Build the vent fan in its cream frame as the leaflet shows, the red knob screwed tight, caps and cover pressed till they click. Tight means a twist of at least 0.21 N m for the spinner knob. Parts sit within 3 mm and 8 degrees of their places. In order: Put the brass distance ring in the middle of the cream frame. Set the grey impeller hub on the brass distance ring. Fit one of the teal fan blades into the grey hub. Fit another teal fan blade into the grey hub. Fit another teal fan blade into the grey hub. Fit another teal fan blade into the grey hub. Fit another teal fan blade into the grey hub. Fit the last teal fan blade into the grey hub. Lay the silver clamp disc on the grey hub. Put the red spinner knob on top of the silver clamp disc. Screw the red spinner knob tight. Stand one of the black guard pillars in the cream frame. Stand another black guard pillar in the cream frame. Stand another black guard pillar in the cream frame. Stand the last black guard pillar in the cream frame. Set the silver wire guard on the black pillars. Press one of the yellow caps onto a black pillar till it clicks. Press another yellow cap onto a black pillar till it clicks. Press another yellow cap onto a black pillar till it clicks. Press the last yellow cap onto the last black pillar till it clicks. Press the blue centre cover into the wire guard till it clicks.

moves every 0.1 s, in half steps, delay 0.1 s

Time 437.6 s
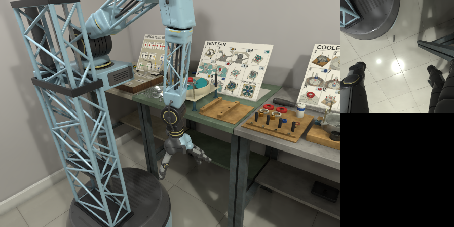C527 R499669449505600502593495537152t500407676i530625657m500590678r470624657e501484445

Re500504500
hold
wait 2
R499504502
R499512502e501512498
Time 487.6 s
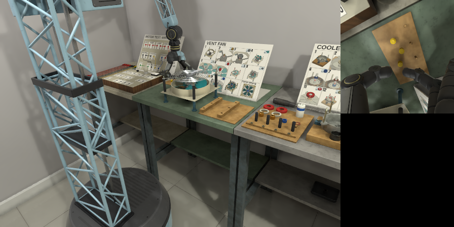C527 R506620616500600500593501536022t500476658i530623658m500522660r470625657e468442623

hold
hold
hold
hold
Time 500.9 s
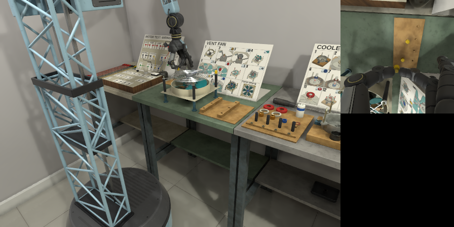C527 R510599606501600500569499573007t500482658i530604672m500513660r470597675e473422614

R548432410e528444454
R541448422499500502500e523460463
R529476445e521484475
R518506469e520508488
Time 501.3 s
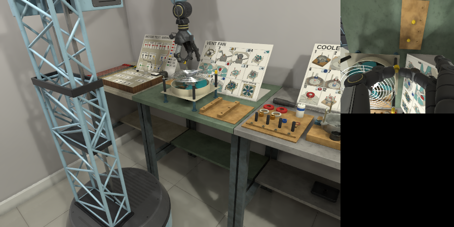C527 R519586589500600500569500573007t500482658i530599675m500513660r470595676e481409603

R507522488e517520498
R501516498e508514502
Re501504503
hold
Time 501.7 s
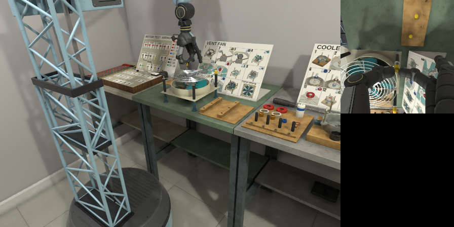C527 R521589586500600500569500573007t500482658i530599675m500513660r470595676e484411601

hold
R502504501t500506496i500501499m500490495r500501500
R503506502t500507496m500489494
R502508501t500508496i500499500m500488494
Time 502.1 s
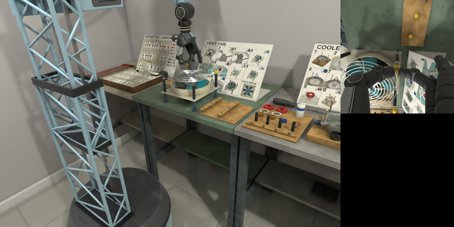C527 R521590586500600500569500573007t500482658i530599675m500513660r470596676e484411602

R502508501i500498501r500499500
R500510500i500497501
R500510500
R500512500t500508495i500497501
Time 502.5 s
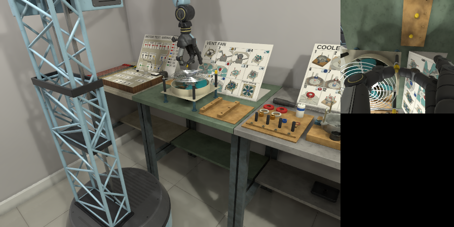C527 R521591586500600500569501573007t500483659i530597675m500513660r470595676e485413602

R500512500e508512498
R500512500e504508500
R500512500e508510498
R500510500e508510498
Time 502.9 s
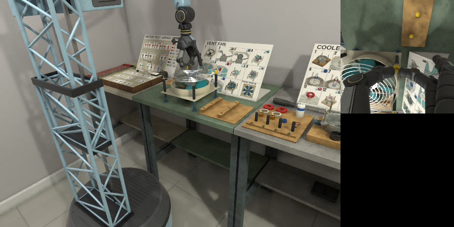C527 R521594586500600500569500573007t500482658i530595676m500513660r470595676e486415602

R500514500e507510499
Re504510500
hold
hold
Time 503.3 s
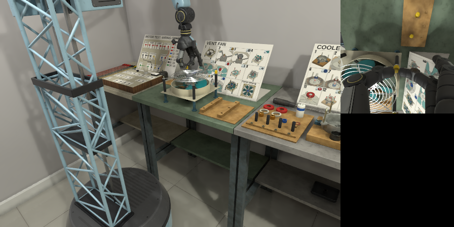C527 R521594586500600500569500573007t500482658i530595676m500513659r470595676e487415602

hold
R500504500t500504498m500494498
R500500500t500501500m500499500
R500498500t500499500m500501500
hold
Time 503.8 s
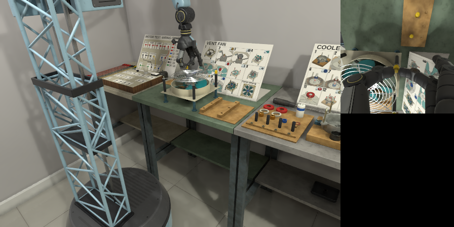C527 R521594586500600500569500573007t500482658i530595676m500512660r470595676e487415601

Rt500498500m500502500
Rt500497500i500507497m500504500r500507497
Rt500494500i500516491m500508500r500518490
R500498500i500517490r500520488
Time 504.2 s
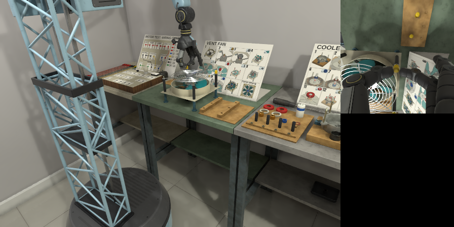C527 R521594587500600500569500573013t500479658i530599674m500516660r470599674e487415601

R498482499t500497500i500516489r500518488
R495468502500498500500i500514490r500512491e481472501
R481474510500488500500i500510492r500509493e480474503
R467494518500480500500i500507495m500501500e486488504
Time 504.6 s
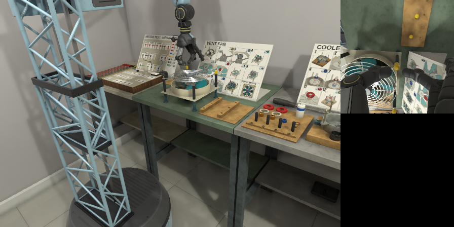C527 R520590587500600500568500573022t500475658i530619661m500521660r470620661e485412601

R462528531500474500500e496514511
R467556543500472500500i500502498r500501499e506542517
R483580555500472500500e506572531
R500592562500478500500e502590538
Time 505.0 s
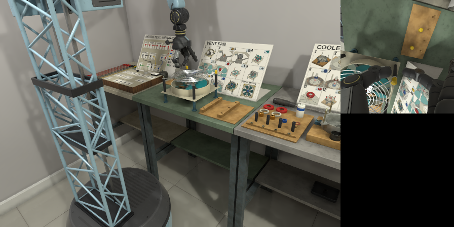C527 R513597594500600500553500585023t500475658i530624658m500522660r470624657e484414603

R509596565500482500500e495600541
R513592562501486498500e490596538
R513574551503488499500e488578530
R511550538503492499500e492556518
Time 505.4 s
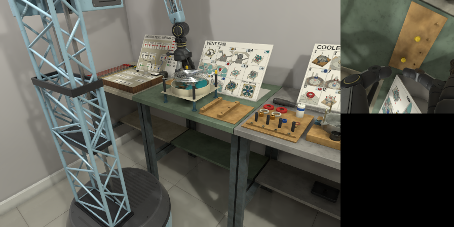C527 R515616606500600499542501591023t500475658i530624657m500522660r470625657e482434613

R507524520e503526504
R503508506e506506497
Re507500495
hold
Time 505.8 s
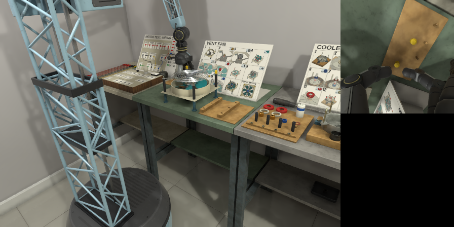C527 R516621610500600500540500592023t500475658i530624657m500522660r470625657e480442616

R502502501
R502516501
R500530500
R498534499
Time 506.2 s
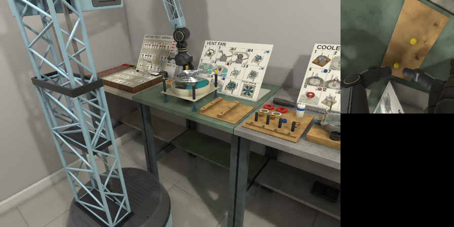C527 R516623610500600500540500592023t500475658i530624657m500522660r470625657e480443615

R501524503
R499514502
hold
R500500500
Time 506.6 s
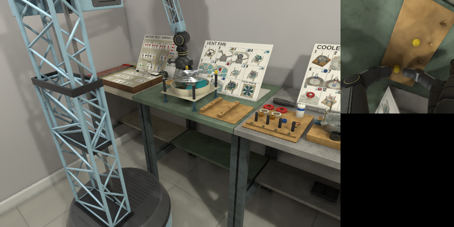C527 R516627610500600500540500592023t500475658i530624657m500522660r470625657e482448615

hold
hold
hold
Rt500504500m500497500
Rt500505500m500495500
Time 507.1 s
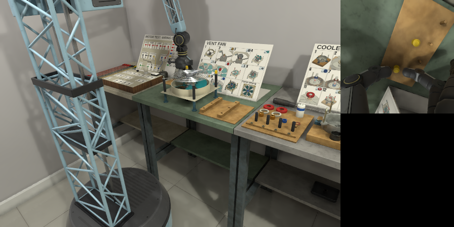C527 R516627610500600500540500592023t500475658i530624657m500522660r470625657e482447615

Rt500505500
Rt500504500m500495500
Rt500503500m500495500
Rt500503500m500495500
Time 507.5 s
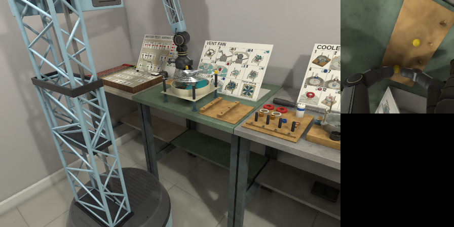C527 R516627610500600500540500592012t500481658i530624657m500516660r470625657e482447615

Rt500504500m500495500
Rt500499500m500499500
Rt500501498i500498502m500497498r500498502
Rt500502498i500495504m500495497r500493506
Ri500493506m500496498r500493506
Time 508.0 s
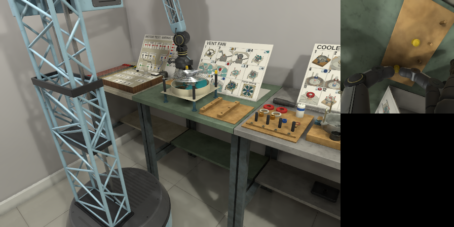C527 R516627610500600500540500592008t500482658i530624657m500513660r470624657e482447615

Rt500503498i500492506m500495498r500492506
Rt500504498i500492506r500492506
Ri500492506m500494497r500492506
Ri500492505r500492505
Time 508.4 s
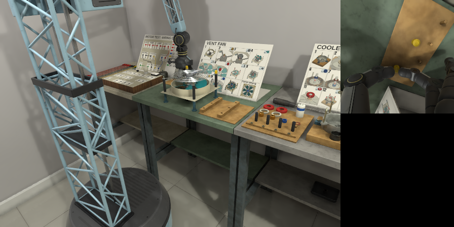C527 R516627610500600500540500592007t500482658i530615664m500513659r470615665e482447615

R500490500t500504498i500492505r500492505
R498474499i500492505r500492505
R492456489500498500500i500492505r500492505
R478444469500496500500i500492504
